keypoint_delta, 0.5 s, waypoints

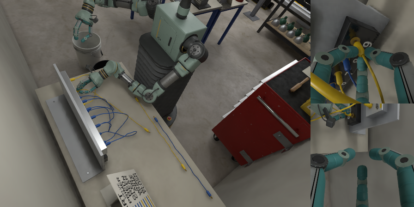R -286 725 848, -22 66 -72, -91 -40 -8, 26, tips 0 -21 147, 18 11 146, -18 11 146. L -265 942 653, -75 39 -53, -32 50 81, 9, tips 0 13 147, 14 -8 146, -8 -5 148. Base. Camera 1018, 17 83 54, 98 -20 0

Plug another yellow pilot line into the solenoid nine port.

R500500500504502501496498500t500500500i500500500m500500500 L487498491503495492497505507t500485493i484509491m515509489 B500500500
